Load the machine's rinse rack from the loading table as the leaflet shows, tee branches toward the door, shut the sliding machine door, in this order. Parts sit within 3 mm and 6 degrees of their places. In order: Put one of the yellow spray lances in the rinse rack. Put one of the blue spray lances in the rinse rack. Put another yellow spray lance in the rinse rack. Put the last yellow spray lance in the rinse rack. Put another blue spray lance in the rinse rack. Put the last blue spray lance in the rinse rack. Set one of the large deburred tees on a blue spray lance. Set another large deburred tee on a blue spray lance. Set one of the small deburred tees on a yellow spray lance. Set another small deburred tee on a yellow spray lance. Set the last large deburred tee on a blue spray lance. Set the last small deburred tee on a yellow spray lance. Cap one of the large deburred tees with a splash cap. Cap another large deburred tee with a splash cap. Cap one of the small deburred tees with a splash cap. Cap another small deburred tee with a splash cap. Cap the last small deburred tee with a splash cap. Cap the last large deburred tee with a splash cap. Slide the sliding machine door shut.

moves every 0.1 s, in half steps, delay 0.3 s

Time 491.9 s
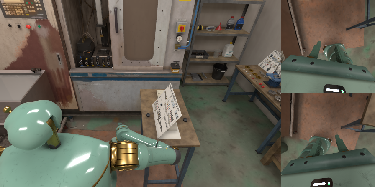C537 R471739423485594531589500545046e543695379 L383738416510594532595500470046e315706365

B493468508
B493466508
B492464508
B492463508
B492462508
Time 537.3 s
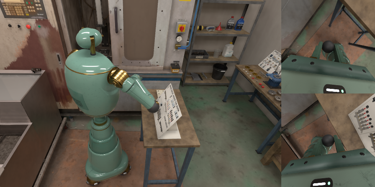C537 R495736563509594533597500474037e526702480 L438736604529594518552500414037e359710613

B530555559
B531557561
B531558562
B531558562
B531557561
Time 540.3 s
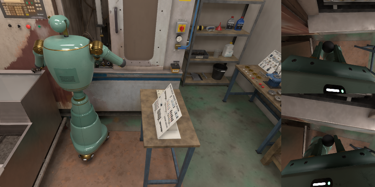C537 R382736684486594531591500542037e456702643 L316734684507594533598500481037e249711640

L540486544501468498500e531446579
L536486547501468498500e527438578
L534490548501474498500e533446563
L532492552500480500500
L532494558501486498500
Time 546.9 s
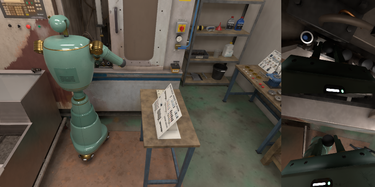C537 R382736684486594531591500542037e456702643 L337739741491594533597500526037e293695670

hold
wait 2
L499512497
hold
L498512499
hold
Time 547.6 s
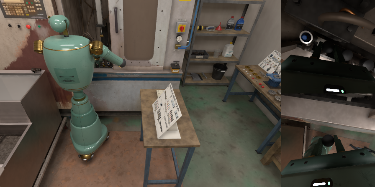C537 R382736684486594531591500542037e456702643 L337740741491594534597500526037e293695670

L498514499
L498516499
hold
L498518499
hold
hold
L499502502500500500500
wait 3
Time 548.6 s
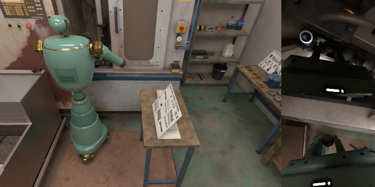C537 R382736684486594531591500542037e456702643 L337740741491594534597500526037e293695670

L500506500500500500514
L500506500500500500509
hold
hold
hold
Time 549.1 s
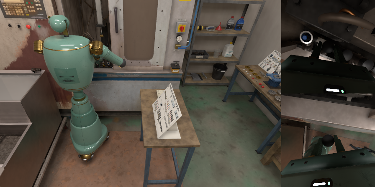C537 R382736684486594531591500542037e456702643 L337740741491594534597500526051e293695670

hold
L499504497
L499500497
L499482496
L500464494
L500458483
L498464470
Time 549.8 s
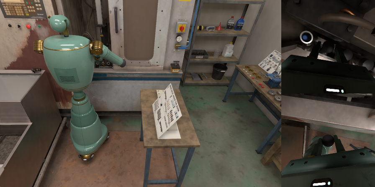C537 R382736684486594531591500542037e456702643 L337740741491594534597500526046e292695670

L500476451
L502488435
L504496425e490540469
L500502422497502501500
L493508425497506501500
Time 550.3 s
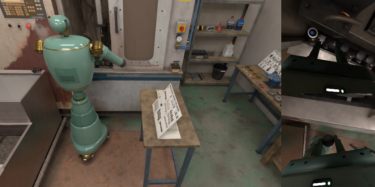C537 R382736684486594531591500542037e456702643 L337729735491594534597500526046e291698668

L485512429497510501500
L478518431497516501500
L471522432497520501500
L469524434497520501500
L464522434497520501500
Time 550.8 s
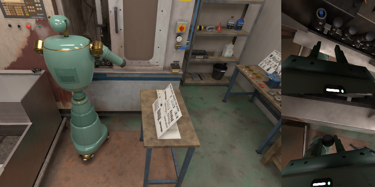C537 R382736684486594531591500542037e456702643 L336728715493594534598500521046e287709658

R495502502 L458522438497520501500
R488500509 L451522446497520501500
R479496518 L444522455498518499500
R470490525500502500500 L439522461498518499500
R461484531 L436522464497516501500
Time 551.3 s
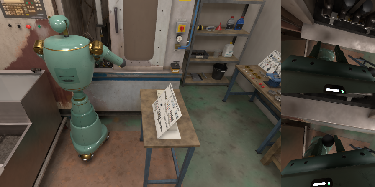C537 R382736684486594531591500542037e455702644 L329731699498594535600500505046e274717646

R458482534502502501500 L434520464497516501500
R456482535 L434520466498516499500
R456480535502502501500 L436522466500516500500
R456480535 L441522470500514500500
R456482535500502500500 L450518474500512500500
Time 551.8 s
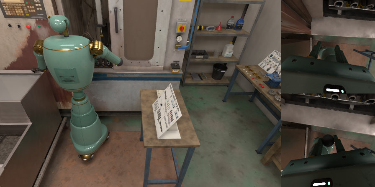C537 R373731691486594532591500541037e446704653 L311735687504594533599500487046e254717634

R455484537500502500500 L464512481499508502500
R455486537502502501500 L479510488499506502500
R455490537e449496524
R456492535 L498506499
R454498534
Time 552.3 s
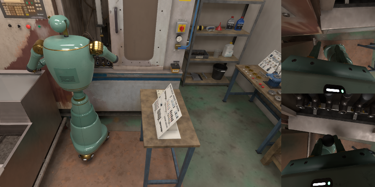C537 R361725701487594532592500539037e433701665 L297738679508594533597500475046e237711621

R451502536
R450504538
R452504538
R452502538
R453502536
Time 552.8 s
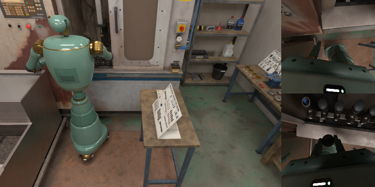C537 R348723711487594533592499539037e419699671 L296739679508594532596500474046e236709620

R453502536
R455502537
R455504537
R456508540
R461512543
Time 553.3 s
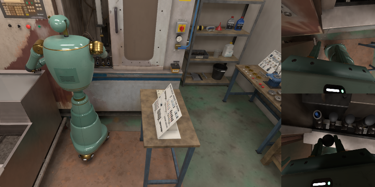C537 R335722721487594533592499539037e405695675 L296739679508594532596500474046e236710620

R466516547
R474522550
R479524548
R484528539
R490530528
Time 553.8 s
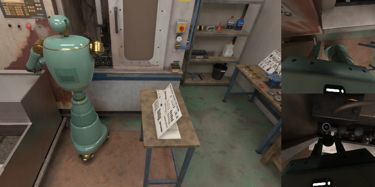C537 R324724732487594532592499539037e391689678 L296739679508594532596500474046e236710620

R495528515
R498520506
R502514501
hold
R500506500
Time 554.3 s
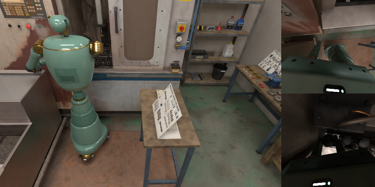C537 R320729741487594533592499539037e383684678 L296739679508594532596500474046e236710620

hold
hold
hold
hold
hold
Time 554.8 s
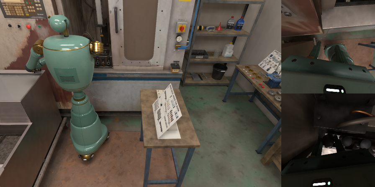C537 R320731741487593533592499539037e383685678 L296739679508594532596500474046e236709620

R502510501
R502512501
R503514499
R501514498
R500512500
R500512500
R500514500
R500514500
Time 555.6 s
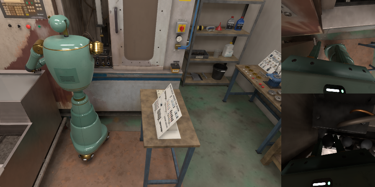C537 R320732742487593533592500539037e383685678 L296739679508594532596500474046e236709620

R501512498
R501514498
R500516500
R499514497
R501512498
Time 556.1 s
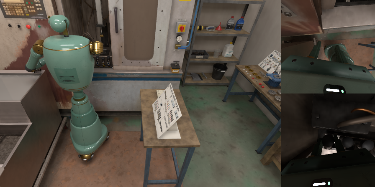C537 R320734742487593533592499539037e383686677 L296739679508594532596500474046e236709620

R500512500
hold
R500512500
hold
hold
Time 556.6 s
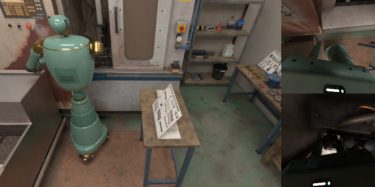C537 R320736741487593533592500539037e383686677 L296739679508594532596500474046e236709620

R500502500
hold
hold
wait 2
R500504500500500500514
R500506500500500500509
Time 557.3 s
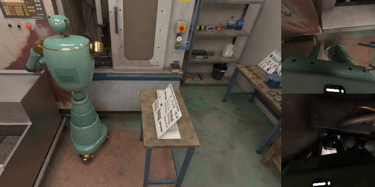C537 R320736742487593533592499539037e383686677 L296739679508594532596500474046e236710620

hold
hold
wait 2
R502502501
R503496499
R503480499
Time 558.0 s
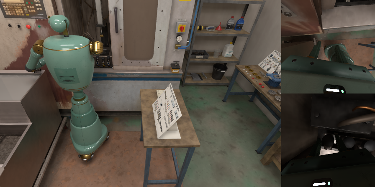C537 R320736742487593533592499539046e383686677 L296739679508594532596500474046e236709620

R503466497500502500500
R510460491502504501500
R517464483502504501500
R529474472504506501500
R541484464506510502500
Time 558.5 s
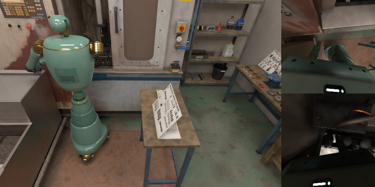C537 R320730741487593534593499538046e384685678 L296739679509594532596500474046e236709620

R550492462508512503500
R554494466510512501529
R558498470514512503500
R561500471516512504500
R563502472516512504500e569526478
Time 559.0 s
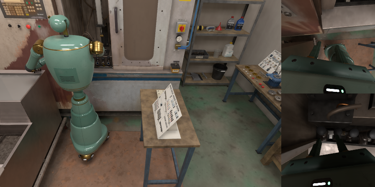C537 R330722733487591540595500531046e396692677 L296739679509594532596500474046e236709620

R564504474516512502500
R563504474516512502500
R563502474518512502500
R564502474518512502500
R564504474516510502500
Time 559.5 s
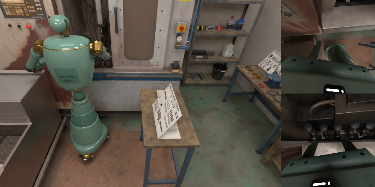C537 R347721726490583555598499520075e413700671 L296739679509594532596500474046e236709620

R557504478516510502500
R549504481514510503500
R534504487510506501500
R520504492506504500500
R510506497
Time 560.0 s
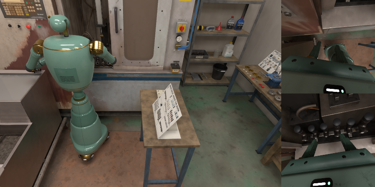C537 R363720719493573568599500510075e429705662 L296739679509594532596500474046e236709620

R503506499
hold
hold
B497501501
B489502505
B477505510
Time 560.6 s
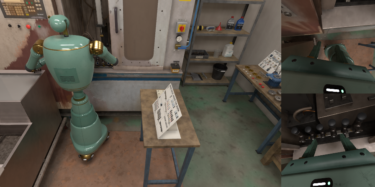C537 R367719718495570571600500508075e434706659 L296739679508594532596500474046e236709620

B465508515
B455509519
B448510523
B443512525
B441512525
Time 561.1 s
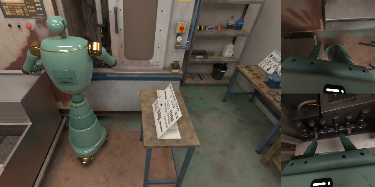C537 R361720707492571570599500511075e431706652 L291739666507594532597500477046e234709607

B442512525
B445512524
R502506501 B451510521
B461508517
B472506512
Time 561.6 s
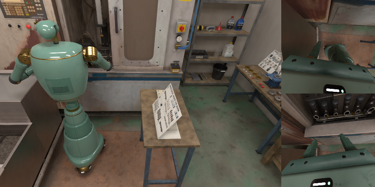C537 R347719677486570570598500520075e422706629 L281739629504594533599500486046e230709567

B483504507
hold
hold
hold
hold
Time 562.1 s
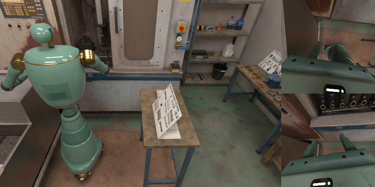C537 R341719660483570569597499525075e418706614 L278739610503594534600500491046e229709542

hold
hold
hold
R502502501 L500502500
R504502501
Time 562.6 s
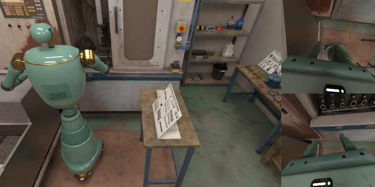C537 R341719661483570569597500525075e417706614 L278739610503594533600500491046e229709542

R513504507500502500500
R527508518501506503500 L500506500
R547508529501510504500e542482500
R564506540502512505500
R579500547504514506500e567466496
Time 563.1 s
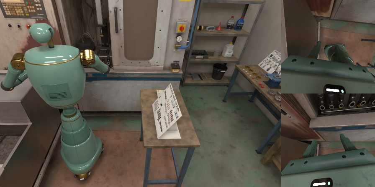C537 R342719662483570569597500524075e418706614 L278738610503594533600500491046e229709542

R594492553506516506500
R608482560510516508500e584448485
R620472562513518507500e590436479
R631454562516518508500
R637438557519516507500e592418463
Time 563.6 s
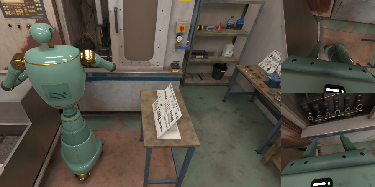C537 R363717675489567574599505511075e434699613 L278738610503594533600500491046e229709542

R639424550521514506500
R640406543526514505500e579402445
R635392533527510503500
R624378521528506499500
R612372508529504497500
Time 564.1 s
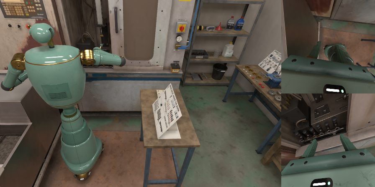C537 R398700690496553585599511498075e458678605 L278738610503594533600500491046e229709542

R598368499529502496500
R581368488527498495500
R564372481524496494500
R551380476522496491500
R537396473519496490500
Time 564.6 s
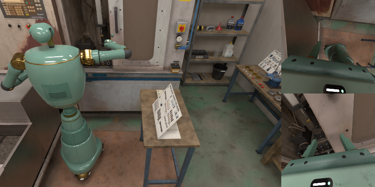C537 R429666694500529596599510496075e473650587 L278738610503594533600500491046e229709542

R525410473516494491500e490438445
R515426476512494491500
R507444479509496493500
R504462484506498494500e492474476
R503482491503498497500
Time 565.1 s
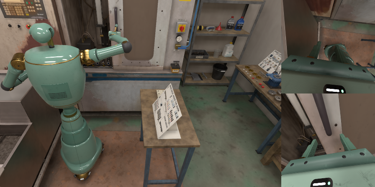C537 R440636687497512599600503502075e473629569 L278738610503594533600500491046e229709542

hold
hold
R500506500
hold
hold
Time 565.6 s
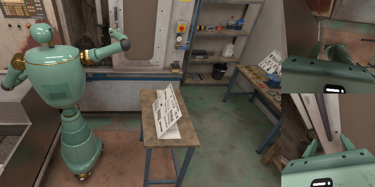C537 R441628684496509600600499504075e471622563 L278738610503594533600500491046e229709542

Re508518503
Re513538505
Re514546507
Re514548509
Re513548511
Re510546512
Re507542511
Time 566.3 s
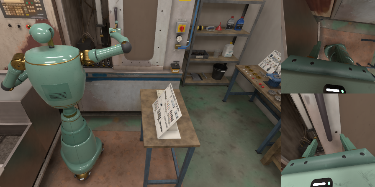C537 R441628684496509600600499504075e473629564 L278738610503594533600500491046e229710542

hold
hold
hold
hold
hold
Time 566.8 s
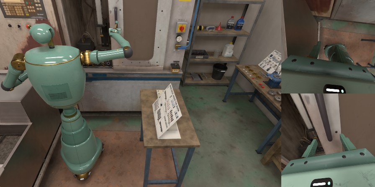C537 R441628684496509600600499505075e475639567 L278739610503594533600500491046e228710542

R498504506
R498504512
R498504523
R499504532
R499504540502500501500
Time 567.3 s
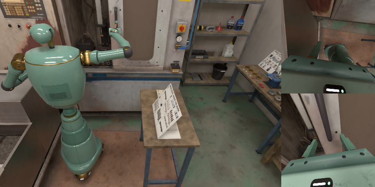C537 R441628685496509600600499504075e475639567 L278738610503594533600500491046e228710542

R498504546502500501485
R498504548
R496502547
R496504547e487522553
R498504546
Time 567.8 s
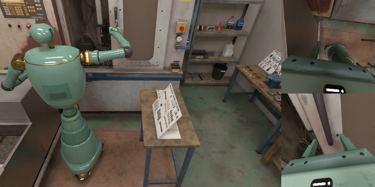C537 R440627694495508600600500505063e474644578 L278738610503594533600500491046e228710542

R498504542
R498504535
R499502525
R499504515e495500513
hold
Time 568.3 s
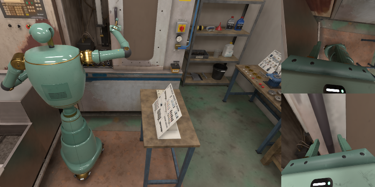C537 R439627707495508600600500505060e471650592 L278738610503594533600500491046e229709542

hold
hold
hold
R500506500501500498460
R500504500501500498460
